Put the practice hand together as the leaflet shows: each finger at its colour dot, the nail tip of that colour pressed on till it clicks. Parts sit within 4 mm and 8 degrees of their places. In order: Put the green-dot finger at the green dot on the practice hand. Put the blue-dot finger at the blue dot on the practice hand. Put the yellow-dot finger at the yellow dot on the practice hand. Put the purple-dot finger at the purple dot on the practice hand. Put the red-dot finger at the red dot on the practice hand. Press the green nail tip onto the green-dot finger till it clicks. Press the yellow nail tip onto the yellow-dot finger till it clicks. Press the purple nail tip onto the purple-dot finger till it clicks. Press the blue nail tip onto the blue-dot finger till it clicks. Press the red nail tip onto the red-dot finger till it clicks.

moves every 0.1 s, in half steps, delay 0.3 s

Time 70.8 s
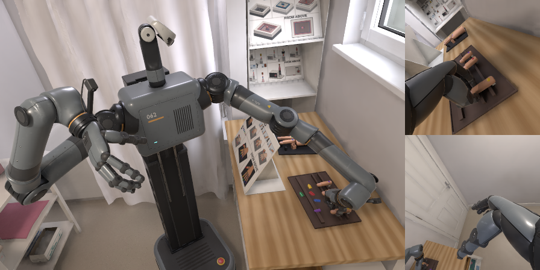C534 R458594369579560515502521402096t517487622i529606623m506607625r482607621e361628393 L616728433503600500505500400015t516469624i525438625m506438624r487460567e566638465

Lt504470488i499514495m500510494
Li499514495m500511495r500500497
L499500502i499515495r500500497
Lm500512494r500500497
Lr500500497
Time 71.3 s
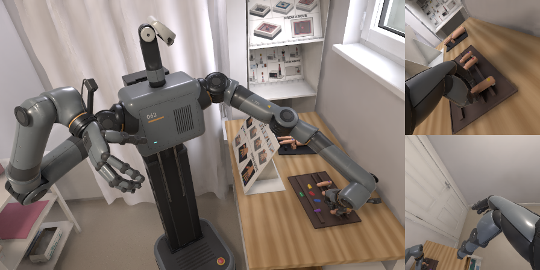C534 R458594369579560515502521402096t517487622i529606623m506607625r482607621e361628393 L616728433503600500505500400011t516468623i525440624m506440624r487460564e566638465

L499482502
L499452508500502500500i499515494r500499497
L498430525499504502500
L492424548499506502500
L488440572499508502500r500499499
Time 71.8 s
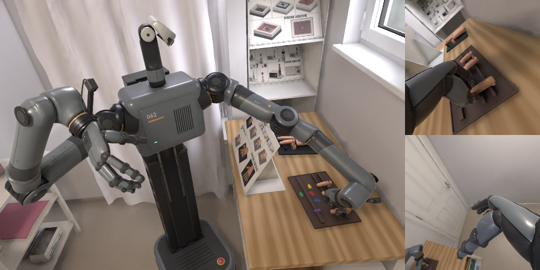C534 R458594369579560515502521402096t517487622i529606623m506607625r482607621e361628393 L616727433503600500505500400011t516467623i525440625m506440624r487460560e567637467

L486468592501508503500
L485490602501508503500
L484498604501508503500r500499499
L482500604501506503500
L482500604499506502500
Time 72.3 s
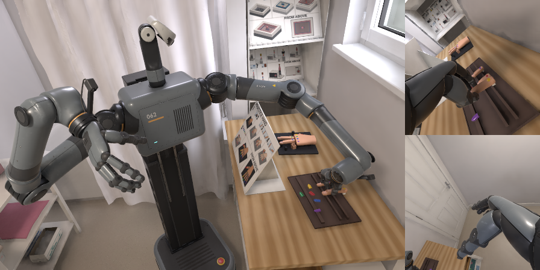C534 R458594369579559515502521402096t517487622i529606623m506607625r482607621e361628393 L614712448503600500498500400011t516467623i525440625m506440624r487458557e578621490

L484500604499508502500
L484498604501508503500
L484498604501508503500
L484500604501508503500
L482500604501508503500
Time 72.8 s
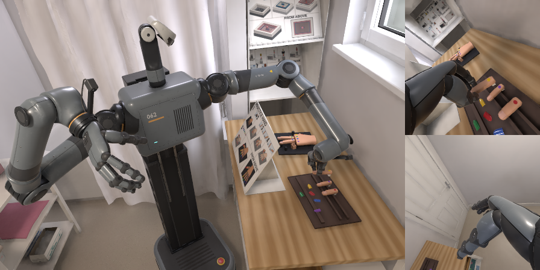C534 R458594369579559515502521402096t517487622i529606623m506607625r482607621e361628393 L609712477502600499491499400011t516467623i525440625m506440624r486457557e577609513

L483500602499506502500
L484498604499506502500
L484498604499508502500
L482500604501508503500
L483500602502508501500
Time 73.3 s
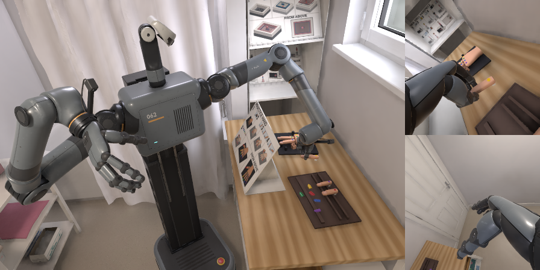C534 R458594369579560515502521402096t517487622i529606623m506607625r482607621e361628393 L605712505500600499484500401011t516467623i525440625m506440624r486457556e571597528

L485498602500508500500
L484498604499508502500
L484498604499508502500
L482498604502506501500
L482500604502506501500e488488511
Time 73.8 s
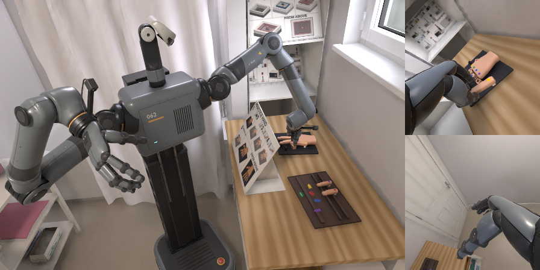C534 R458594369579560515502521402096t517487622i529606623m506607625r482607621e361628393 L600712533499600499476499403011t516467623i525440625m506440624r486457556e563586534

L485502602500508500500
L487514582500508500500
L490532556501508503500
L496534526499508502500
L499518508500504500500
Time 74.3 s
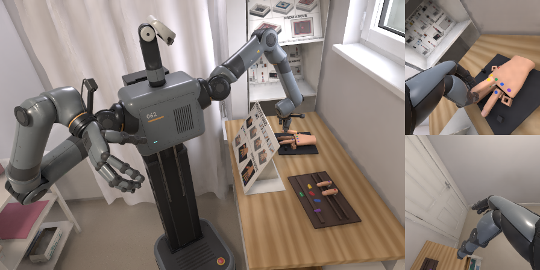C534 R458594369579560515502521402096t517487622i529606623m506607625r482607621e361628393 L595712561498600499469499405011t516467623i525440625m506440624r486457556e560582536

hold
hold
hold
L500500500
hold
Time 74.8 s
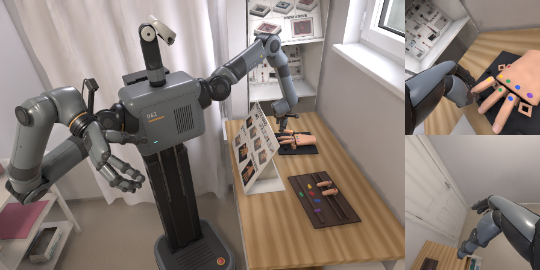C534 R459594369579560515502521402096t517487622i529606623m506607625r482607621e361628393 L594718569497600499465498406011t516467623i525440625m506440624r486457556e563586536

hold
hold
L501500498501498504500
L502502494500496506500
L504504493497496508500
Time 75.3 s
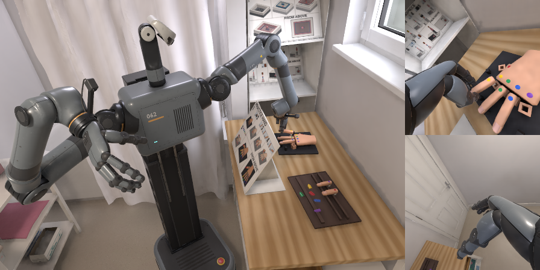C534 R458594369579560515502521402096t517487622i529606623m506607625r482607621e361628393 L594718569497600500465499406011t516467623i525440625m506440624r486457556e563586536

L504504495497496508500
L503504499
L501506503
L501508504
L501508504
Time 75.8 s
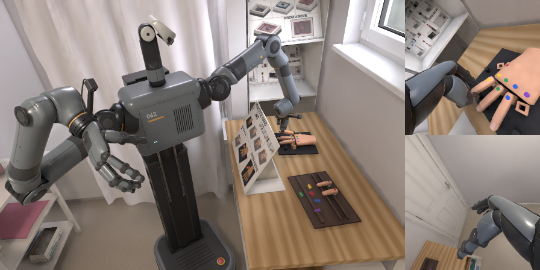C534 R458594369579560515502521402096t517487622i529606623m506607625r482607621e361628393 L594719568492600499468496405011t516467623i525440625m506440624r486457556e563587536

L501506503503500497500
L500506500506500494500
L496508499505502491500
L494510498502502488500
L494512500499502485500
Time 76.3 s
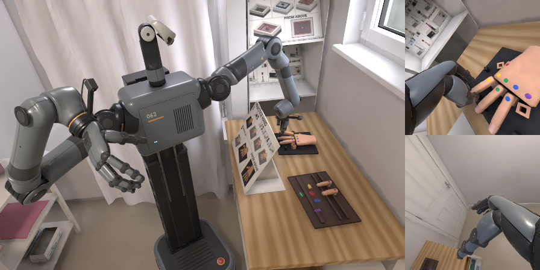C534 R458594369579560515502521402096t517487622i529606623m506607625r482607621e361628393 L595720569492600499468497405011t516467623i525440625m506440624r486457556e564589535

L496514501496502486500
L496514501497500491500
L498514499497500495500
L498508499
hold
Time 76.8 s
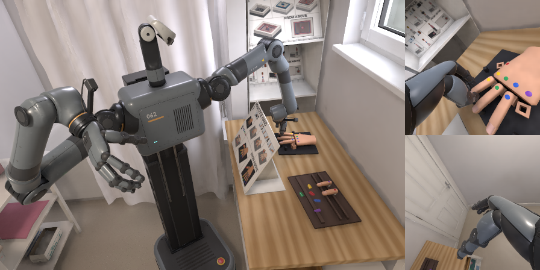C534 R458594369579560515502521402096t517487622i529606623m506607625r482607621e361628393 L594723569503600500466501406011t516467623i525440625m506440624r486457556e566592535

hold
L500502500t503480493i499512496m500508497
Lt501493498i500504499m500503499
R500500500 Lt500501500i500499500m500499500
Lt500501500i500499500m500499500
Lt500501500i500498500m500498500
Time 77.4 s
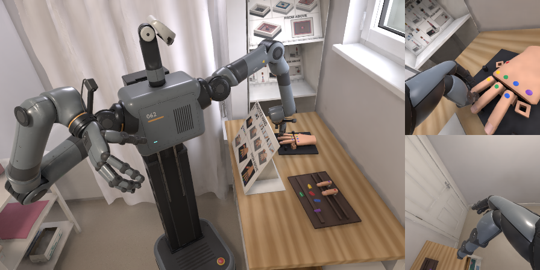C534 R458594369579560515502521402096t517487622i529606623m506607625r482607621e361628393 L594725569506600499467501406011t517467623i525440625m506440624r486457556e566593534

Lt500502500i500498500m500498500
Lt500503500i500497500m500497500
Lt500503500
Li500498500m500499500r500500501
Lr500501503
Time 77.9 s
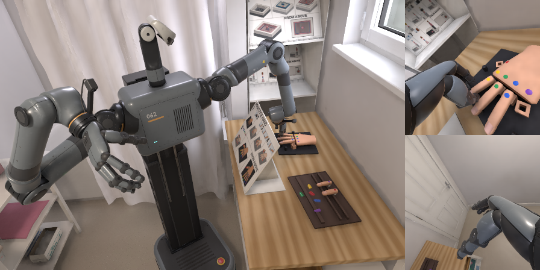C534 R458594369579560515502521402096t517487622i529606623m506607625r482607621e361628393 L594725569506600499466501406016t516470623i525437625m506437624r486457556e566593534

hold
L499498502
L501494503501500498500
L501482503m500499500r500501503
L501470496500498500500r500501505
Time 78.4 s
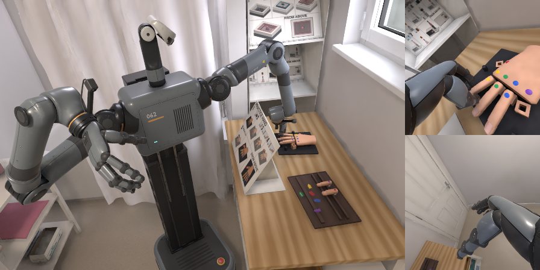C534 R458594369579560515502521402096t517487622i529606623m506607625r482607621e361628393 L594725569506600499466501406021t516472623i525434625m506435624r487458559e566593534

L504456474500494500500r500501505
L511450449501490498500r500500504
L516468421499488497500
L519488405498488499500r500500502
L524500398500488500500
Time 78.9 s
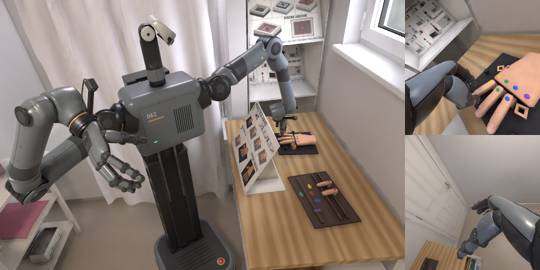C534 R458594369579560515502521402096t517487622i529606623m506607625r482607621e361628393 L595719567507600499468501405022t516473623i525434625m506434624r487460564e563588535

L524504398500488500500
L523502400498488499500
L521500399499488497500
L521500399499490497500
L521502399499490497500
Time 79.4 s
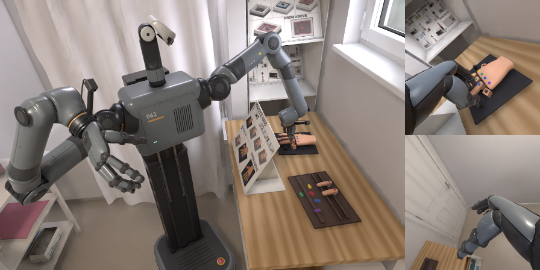C534 R458594369579560515502521402096t517487622i529606623m506607625r482607621e361628393 L600714542508600500480502402022t516473623i525434625m506434624r487460567e563586534

L523502400501488498500
L523502400501488498500
L522502398498488499500
L521500399499490497500e526544454
L520500401499490497500e524542447
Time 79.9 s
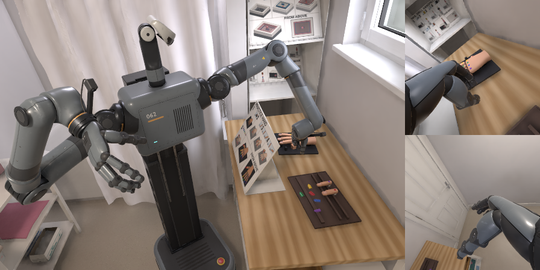C534 R458594369579560515502521402096t517487622i529606623m506607625r482607621e361628393 L606714515510600501490502400022t516473623i525434625m506434624r487460567e570596529

L520502401499488497500
L520510410501490498500
L519518420499492497500
L513528437499492497500
L508530456498494499500
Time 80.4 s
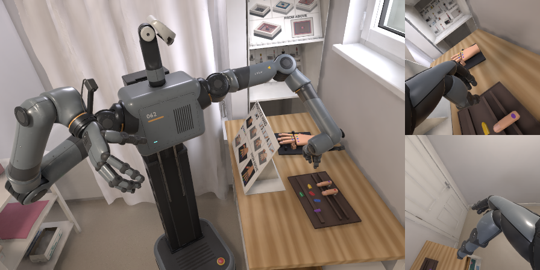C534 R458594369579560515502521402096t517487622i529606623m506607625r482607621e361628393 L612715488511599501502501400022t516473623i525434625m506434624r487460567e576608516

L504518476
L503506492501500498500
L499500502501500498500
hold
L500500500
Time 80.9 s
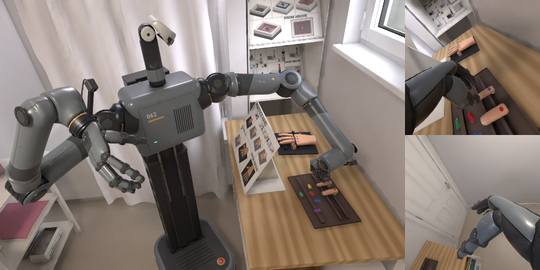C534 R458594369579560515502521402096t517487622i529606623m506607625r482607621e361628393 L615721472511599502508501400022t516473623i525434625m506434624r487460567e578619504

hold
hold
hold
L500514500t500501500i500498499m500498500
L501530498500502500500
L501538498500504500500i500498500
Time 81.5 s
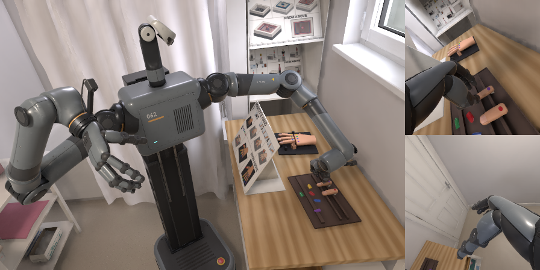C534 R458594369579560515502521402096t517487622i529606623m506607625r482607621e361628393 L615721472512599502508501400022t516473623i525434625m506434624r487460567e578619504

L503534499
L502520501500502500500
hold
Lm500500501
L500500500
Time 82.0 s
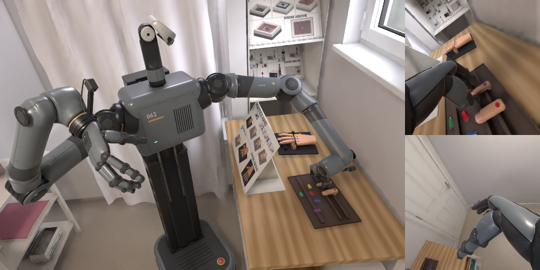C534 R458594369579560515502521402096t517487622i529606623m506607625r482607621e361628393 L616728472512599502506501400025t516474623i525432625m506432624r487460567e578623501

hold
Lm500499501
Lt501498500i500503500m500502500
Lt501496500i500505500m500505500
Lt500496500i499505500
Lt500497500i499505500m500505500
Lt500497500i499505500m500505500
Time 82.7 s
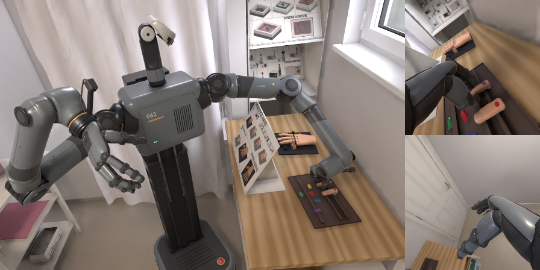C534 R458594369579560515502521402096t517487622i529606623m506607625r482607621e361628393 L616728472512599502505501400024t516473623i525432625m506433625r487460567e578624501

Lt500497500i499506500
Lt500501500i499506499m500505500
Lt500495499i500503499m500502499
Lt502483495i499507497m500506497r500500497
Lt503472490i499510496m500509495
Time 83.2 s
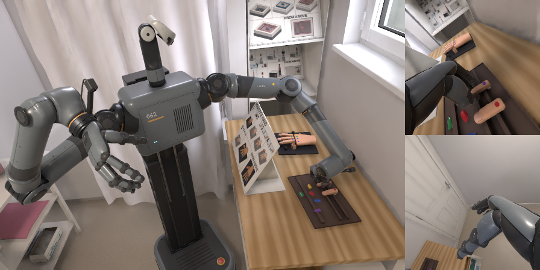C534 R458594369579560515502521402096t517487622i529606623m506607625r482607621e361628393 L616728472512599502505501400013t517469624i525440625m506440624r487460567e578624501

Lt504472489i499513495m500511495r500500497
Lt504472489i499515494m500512494r500500497
Lm500513494r500500497
L499494502r500500497
L498466506500498500500r500500497
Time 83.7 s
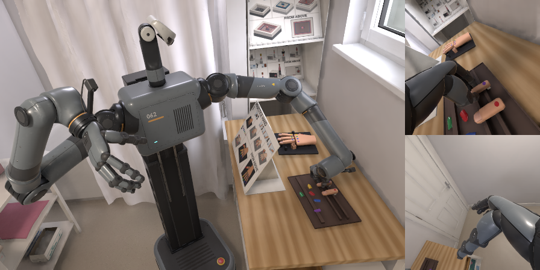C534 R458594369579560515502521402096t517487622i529606623m506607625r482607621e361628393 L616728472512599502505501400009t517467623i525441625m506442624r487460564e578624501

L497434516
L488428542499494502500r500499497
L478440571499492502500
L473466592499490502500
L472488602499490502500r500499499
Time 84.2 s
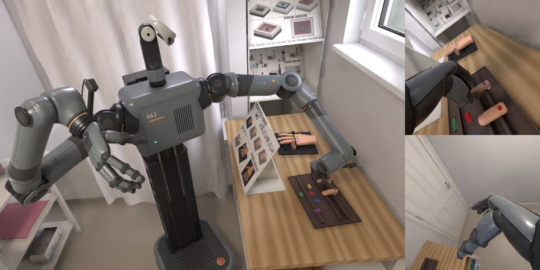C534 R459594369579560515502521402096t517487622i529606623m506607625r482607621e361628393 L615721474512599502506501400009t517467623i525441625m506442624r487459559e578618505

L471500606499490502500
L469500606499490502500
L469500604499490502500
L469498606499490504500
L471498606499490504500
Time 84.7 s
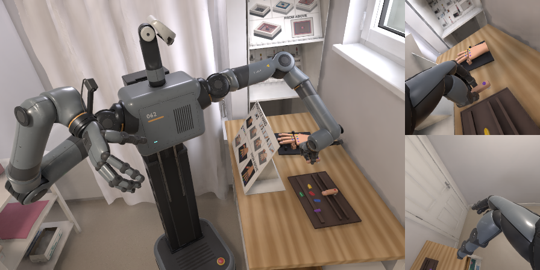C534 R458594369579560515502521402096t517487622i529606623m506607625r482607621e361628393 L608713498511599501515500401009t517467623i525441625m506442624r487458557e574603522

L471500604499490502500
L471506598499490502500
L474512590499490502500
L480520571
L487526552500496500500
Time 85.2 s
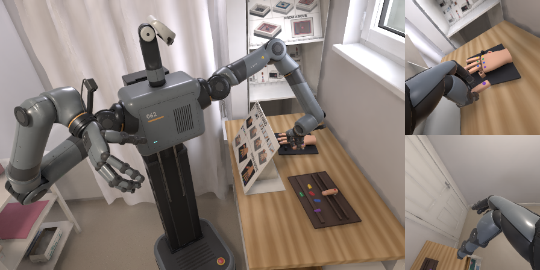C534 R458594369579559515502521402096t517487622i529606623m506607625r482607621e361628393 L600713526509600501524499403009t517467623i525441625m506442624r486458557e567592532

L493520527
hold
L498500499
hold
hold
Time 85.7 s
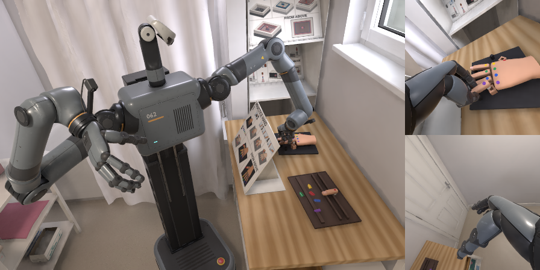C534 R458594369579560515502521402096t517487622i529606623m506607625r482607621e361628393 L595718544508600501529499404009t517467623i525441625m506442624r486458557e566591533

hold
hold
L504502499496500505500
L506504500495502509500
L506504502495504509500
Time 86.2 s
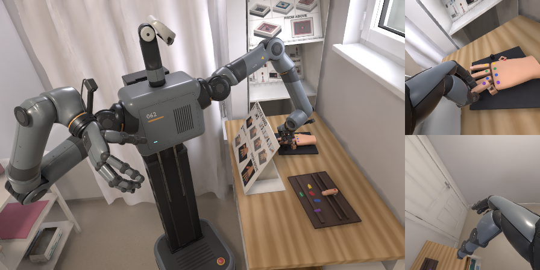C534 R458594369579560515502521402096t517487622i529606623m506607625r482607621e361628393 L595718544508600501529499404009t517467623i525441625m506442624r486458557e566591533

L504506501495504509500
L501506503
L499508504499500502500
L499508504
L501506504
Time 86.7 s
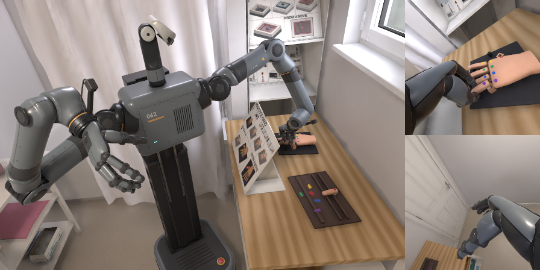C534 R458594369579560515502521402096t517487622i529606623m506607625r482607621e361628393 L596720543501600497527497404009t517467623i525441625m506442624r486458557e567592533

L501506503504500499500
L500506500509500499500
L499508497510500495500
L495510496508500490500
L493512496506500487500
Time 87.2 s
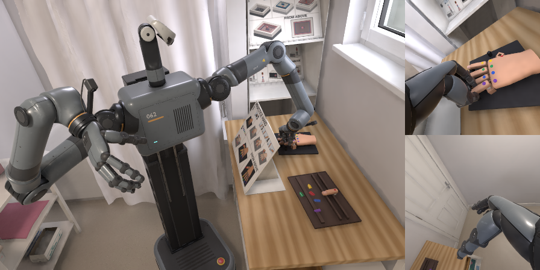C534 R458594369579560515502521402096t517487622i529606623m506607625r482607621e361628393 L596722544501600499527499404009t516467623i525441625m506442624r486458557e567594532

L494512498504498487500
L496516499503498491500
L496520499502500494500
L498520499499500497500
hold
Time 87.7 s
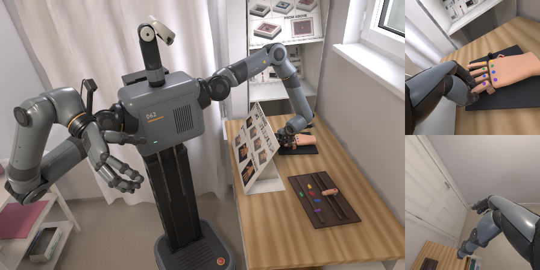C534 R458594369579559515502521402096t517487622i529606623m506607625r482607621e361628393 L595723544511599506528502404009t517467623i525442625m506442624r486458557e569597532

hold
hold
L499516502
L501512503495496503500
L504508501494496504500
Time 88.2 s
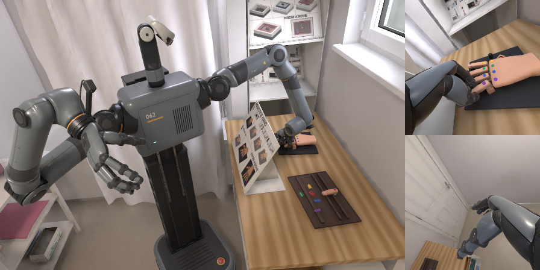C534 R458594369579559515502521402096t517487622i529606623m506607625r482607621e361628393 L595724543513599508529504404009t517468623i525442624m506443624r486458557e569598531

L501510504496506501500
L498512506499514496500
L499516504499504496500
L502518501499490497500
hold
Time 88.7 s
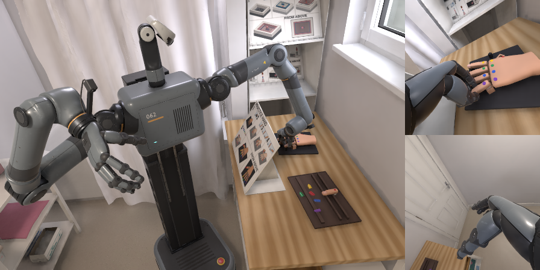C534 R458594369579559515502521402096t517487622i529606623m506607625r482607621e361628393 L595724544511599507527503404009t517468623i525442624m506443624r486458557e569597531

L501516504496500501500
hold
hold
L499510502
hold
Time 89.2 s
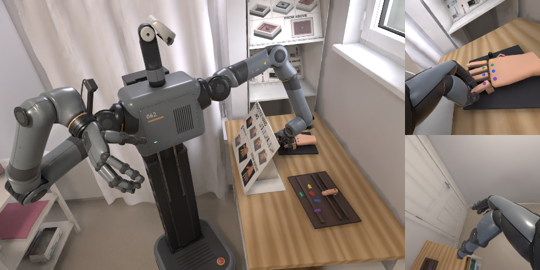C534 R458594369579559515502521402096t517487622i529606623m506607625r482607621e361628393 L595725544513599506529502404009t517468623i525442624m506443624r486458557e569598531

Lt502479492i499511496m500509496
L499510502500502500500t501493498i500504499m500503499
Lt500501500i500499500m500499500
Lt500501500m500498500
Lt500501500i500498500m500497500
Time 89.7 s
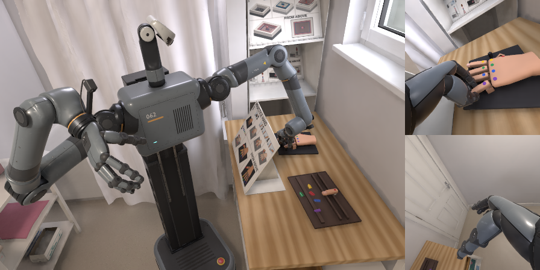C534 R458594369579559515502521402096t517487622i529606623m506607625r482607621e361628393 L595725544513599506529502404009t517468623i525442625m506443624r486458557e569598531

Lt500501500i500497500m500496501
Lt500503500i500495500m500493501
Li501494500m500493501
Lm500492501
Lt500500499i500495501m500492502
